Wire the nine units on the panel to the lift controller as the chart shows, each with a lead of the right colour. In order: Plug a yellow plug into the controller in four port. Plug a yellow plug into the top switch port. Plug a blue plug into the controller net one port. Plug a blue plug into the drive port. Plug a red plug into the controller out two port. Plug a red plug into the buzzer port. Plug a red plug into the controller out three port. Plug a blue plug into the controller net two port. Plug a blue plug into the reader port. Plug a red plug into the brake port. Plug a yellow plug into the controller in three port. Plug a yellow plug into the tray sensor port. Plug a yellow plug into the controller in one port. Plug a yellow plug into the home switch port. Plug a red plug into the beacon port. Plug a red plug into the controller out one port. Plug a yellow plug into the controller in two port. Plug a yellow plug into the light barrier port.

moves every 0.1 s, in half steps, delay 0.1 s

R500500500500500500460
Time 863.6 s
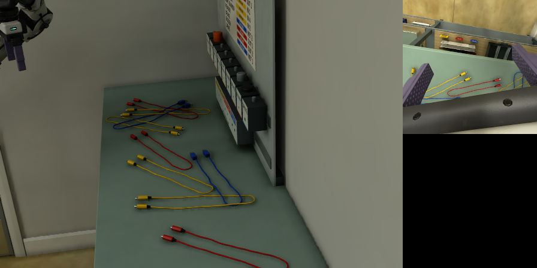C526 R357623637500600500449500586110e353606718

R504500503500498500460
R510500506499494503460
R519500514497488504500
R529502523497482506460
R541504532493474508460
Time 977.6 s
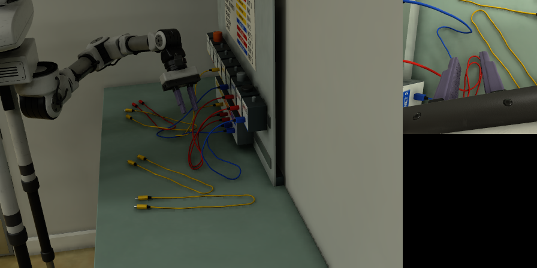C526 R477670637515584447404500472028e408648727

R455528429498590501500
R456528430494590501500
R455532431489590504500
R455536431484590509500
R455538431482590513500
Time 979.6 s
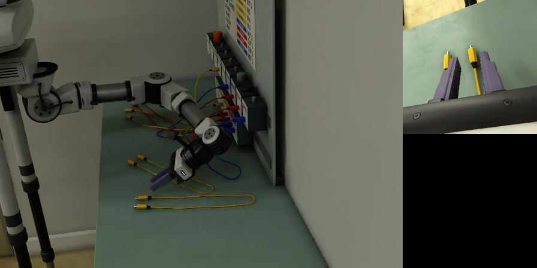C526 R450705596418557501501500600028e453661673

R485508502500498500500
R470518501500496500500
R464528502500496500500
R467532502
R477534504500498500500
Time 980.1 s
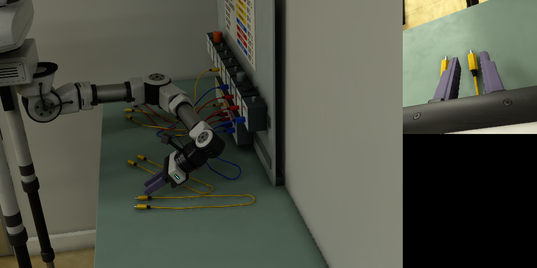C526 R444710596418557499499500600028e452664677

R487530501
R495522498
R499514498500500500472
R500508500
R500506500
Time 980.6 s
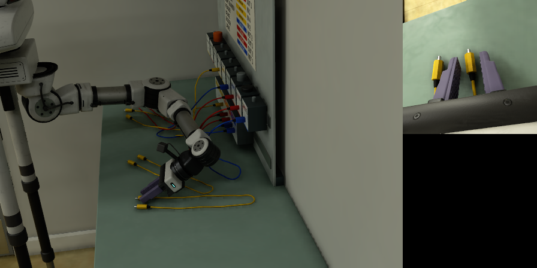C526 R442715596418557498498500600025e451667677

hold
hold
hold
R497502499
R497496499
R497486499e501482502
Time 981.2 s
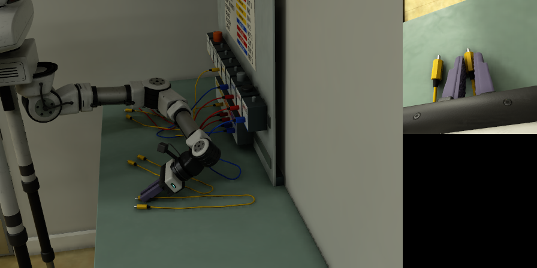C526 R442715596418557499498500600013e451667677

R500464500e500476504
R502444499e503468501
R500436500
R498442501
R498462501
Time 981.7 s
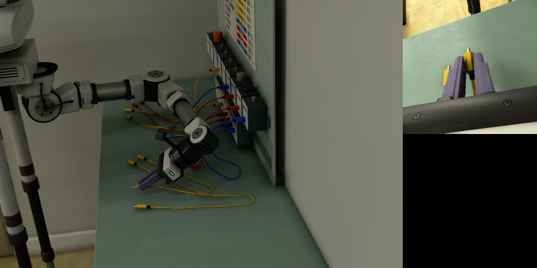C526 R442701596418557499498500600013e451659678

hold
hold
hold
R500490500
R502480499
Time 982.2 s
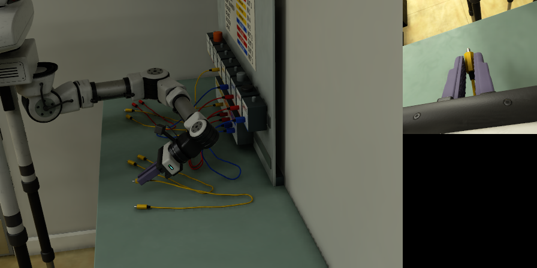C526 R442700596418557499498500600013e451658678

R501474502501496497500
R501476506501492497500
R501478511500484496500
R503478514501476493500
R507474524502464487500e466464570
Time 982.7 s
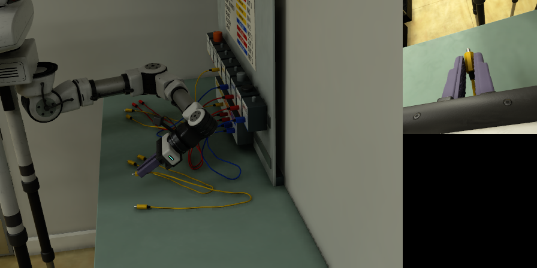C526 R442694598421560490488500599013e449654685

R510468534503454485500e450456590
R518460548505440484500e429448606
R526454559508430482500
R534448573513422481500
R538444584514416483500
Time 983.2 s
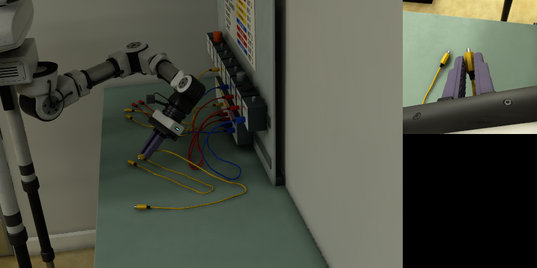C526 R447684611446573458438499578013e429640711

R541454598514414488500e354424591
R543466613514412492500
R543474618511412496500
R543476621510412497500e359478547
R544480627506414499500e367490536
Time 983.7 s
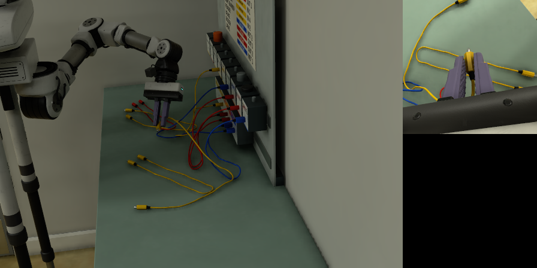C526 R458675639493581442401500512013e391626729

R547486637502412499500e373504528
R548496643496412497500e380510519
R546506646492412498500
R543516650490412494500
R539524655490412490500
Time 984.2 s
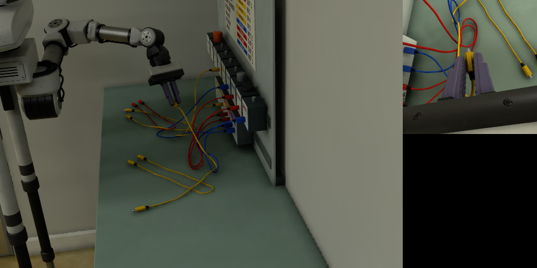C526 R470675679542578453426499432013e361627732

R535530660488412484500
R531532661489414481500e423494486
R523532655493420479500e441504489
R518530642494430478500e456514495
R512526624498440480500e470524501
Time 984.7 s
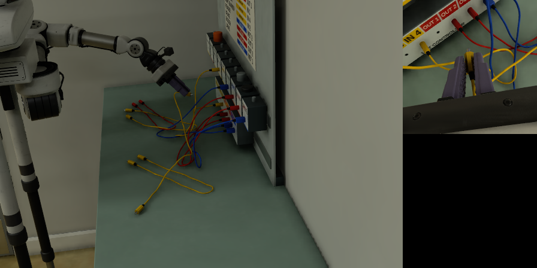C526 R476682715574566486481500402013e344627730

R511522609500450484500e488520502
R518524586499462487500
R532532565501472490500
R551544542502484495500
R567552525501492497500
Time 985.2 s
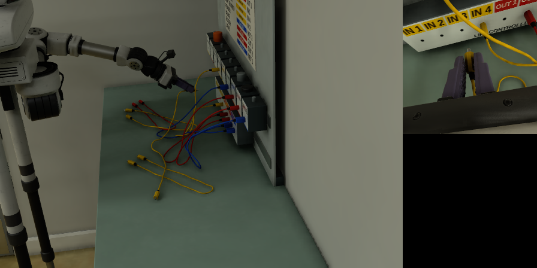C526 R484691736581557510513499401013e346636733

R570554514
R566550507e569548516
R549538505503500501500
R531524503
R514510501
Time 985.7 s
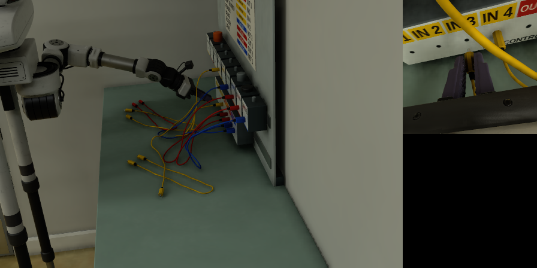C526 R496700739581557511514500401013e360647737

R504504500
hold
hold
R505500502
R513500502
R515500503
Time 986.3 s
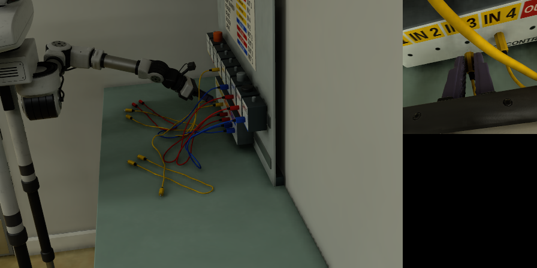C526 R497701739581557511514500401013e361648737

R514500501
R512500500
R512498500
R514500501
R516500500
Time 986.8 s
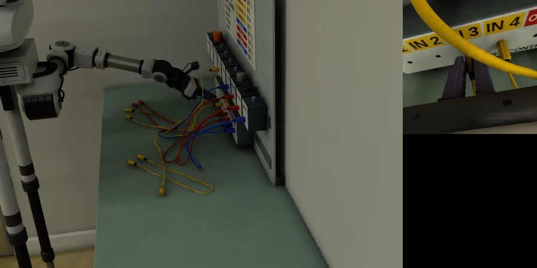C526 R500701739581558511514500401013e364648737

R517500502
R520500503
R519500501
R512500500
R507500501
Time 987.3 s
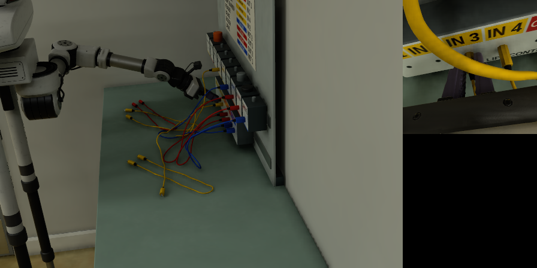C526 R502701739581558511514500401013e366648737

R503500501
R500500500
hold
hold
R502500499500500500515
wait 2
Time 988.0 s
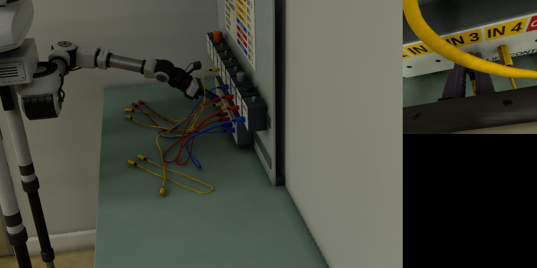C526 R502701739581558511514500401013e366648737

hold
hold
hold
R498498501
R489492501
R475480500e476480498
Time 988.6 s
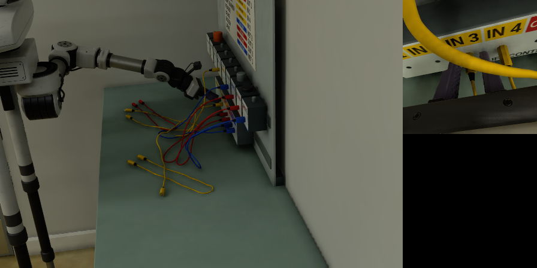C526 R502700739581557511514500401028e365648737

R449458494e448458493
R427436488e423440486
R408426487e404430476
R401428487e403426465
R409438478500504500500e409432460
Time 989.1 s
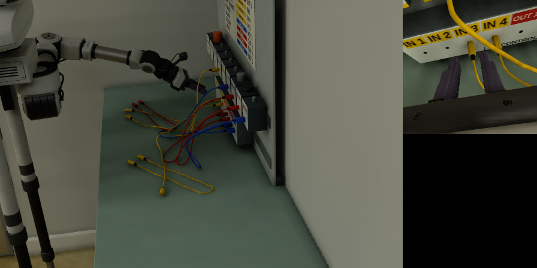C526 R485687737581557512514500401028e346634732

R428448465498508501500e424466467
R457464444498518501500e449502483
R482482423498526501500e475516496
R498496398501536502500e498522505
R503504379499544503500e512532514
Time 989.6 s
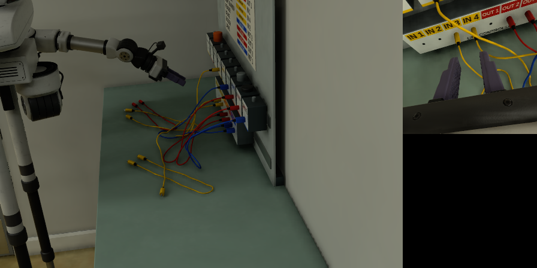C526 R472677724582558500500500400028e335632728

R507504356499552503500e529548523
R505504341499558503500e547552526
R501508334501560502500
R495512335502562503500
R486520340502562503500
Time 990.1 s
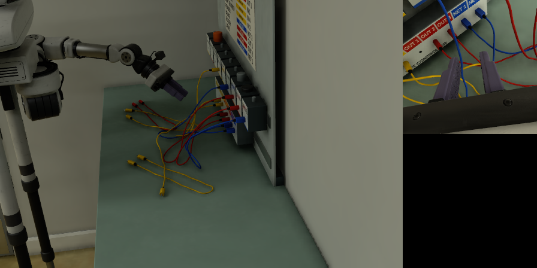C526 R473679682569560460450500414028e347643734

R478524347502560503500
R474526352501560502500
R472522355501560502500
R469524359501560502500
R464526362502560503500
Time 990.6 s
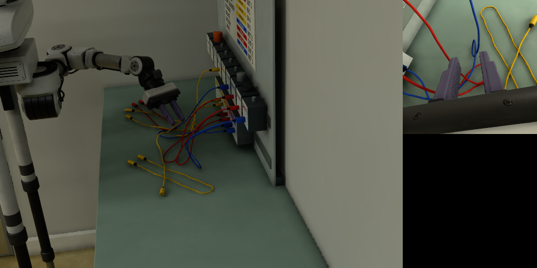C526 R467685644538562432413500451028e371654737

R463532369504558503500
R466534382503554501500
R470530402502548499500
R477524423500538500500
R485526444501528502500
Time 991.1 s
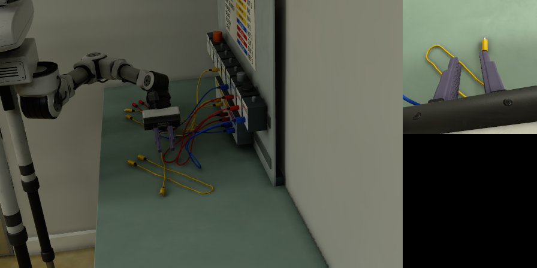C526 R459692617507564423400500492028e400661731

R489532460501520502500
R494542478
R497548490500504500500
R501544497
R502532499
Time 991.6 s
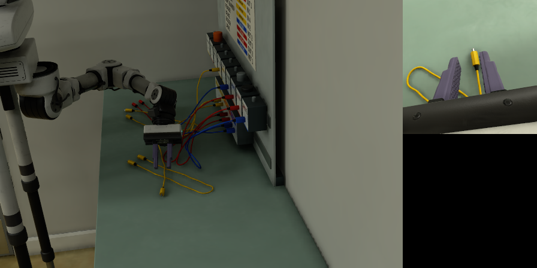C526 R457703610496564423400499504028e406667728

R501518502
hold
hold
hold
R498508485
